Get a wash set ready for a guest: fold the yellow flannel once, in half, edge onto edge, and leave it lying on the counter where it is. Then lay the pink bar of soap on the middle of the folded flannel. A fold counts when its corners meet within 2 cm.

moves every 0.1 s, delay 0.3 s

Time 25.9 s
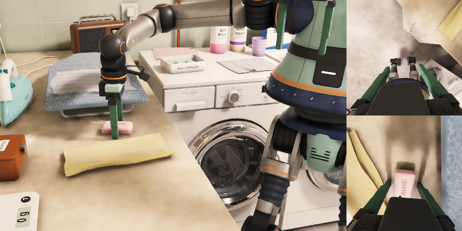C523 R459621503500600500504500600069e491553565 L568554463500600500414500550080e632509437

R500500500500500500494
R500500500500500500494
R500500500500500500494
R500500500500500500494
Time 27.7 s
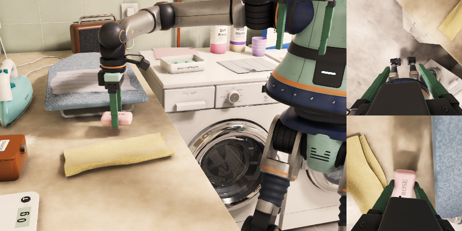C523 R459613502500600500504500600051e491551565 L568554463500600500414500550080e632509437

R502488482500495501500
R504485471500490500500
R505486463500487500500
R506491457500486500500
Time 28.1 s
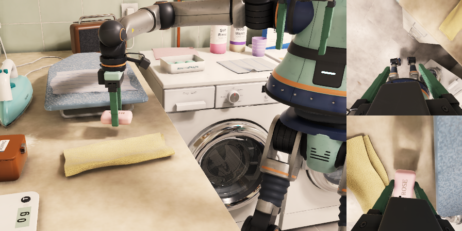C523 R459611500500600500502500600051e490550564 L567554463500600500414500550080e632509437

R506498456500486500500
R506504458500486501500
R506508462500487501500
R504514475499492501500
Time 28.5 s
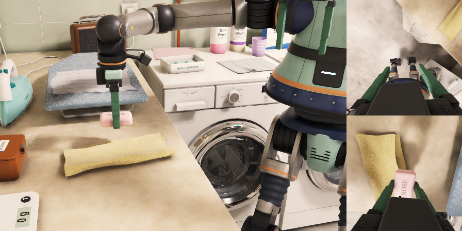C523 R461606483501600500482500598051e489551550 L568554463500600500414500550080e632509437

R502520488499496500500
R500520496
R500516498
R500511500
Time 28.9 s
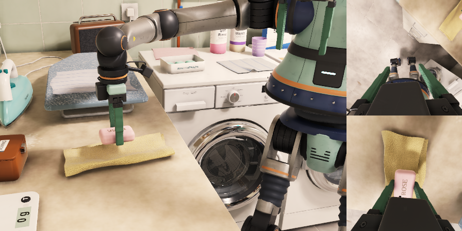C523 R463613469500600500467500594051e492553534 L568554463500600500414500550080e632509437

R501507500
R500503500
hold
hold
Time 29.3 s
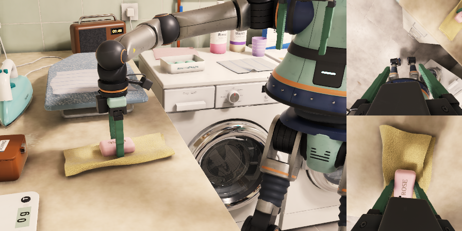C523 R463618469500600500466500594051e492555533 L568554463500600500414500550080e632509437

hold
R500501500500500500519
hold
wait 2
R500500500
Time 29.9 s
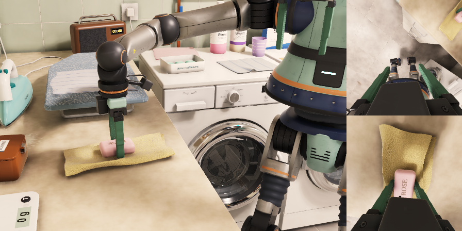C523 R463618469500600500466500594057e492556533 L568554463500600500414500550080e632509437

R500494500
R500485500
R502475502
R505468505
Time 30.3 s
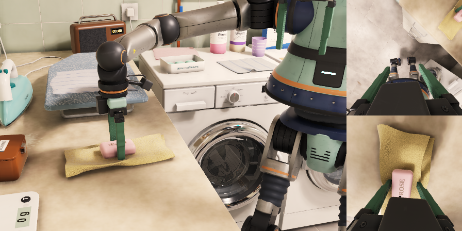C523 R463618469500600500466500594070e492555534 L568554463500600500414500550080e632509437

R513466510
R521468515
R526470519
R528473520501500500500
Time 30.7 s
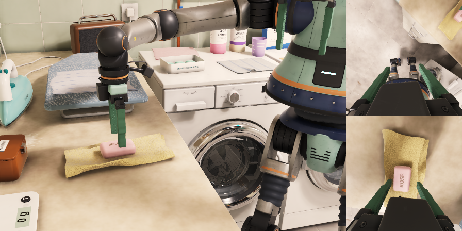C523 R464608470500600500466500594070e491552535 L568554463500600500414500550080e632509437

R524478517
R517484513
R508492507
hold
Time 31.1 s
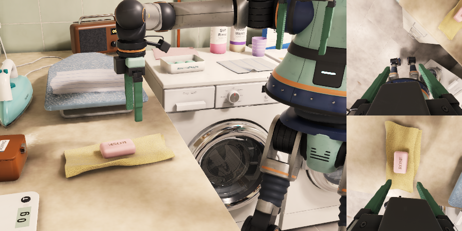C523 R476594478499600500466500594070e489547547 L568554463500600500414500550080e632509437

hold
hold
hold
hold
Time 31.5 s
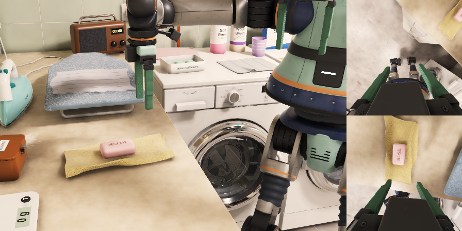C523 R479591480500600500467500594070e489547549 L568554463500600500414500550080e632509437

hold
hold
hold
hold
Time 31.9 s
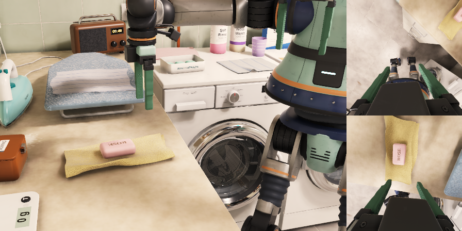C523 R479591480500600500466500594070e489547548 L568554463500600500414500550080e632509437

hold
hold
hold
hold
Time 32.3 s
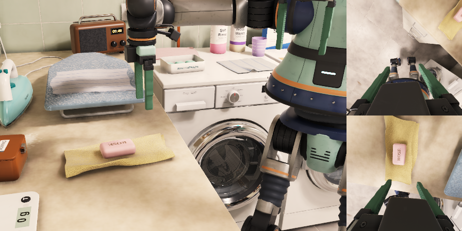C523 R479591480500600500466500594070e489547548 L568554463500600500414500550080e632509437

done
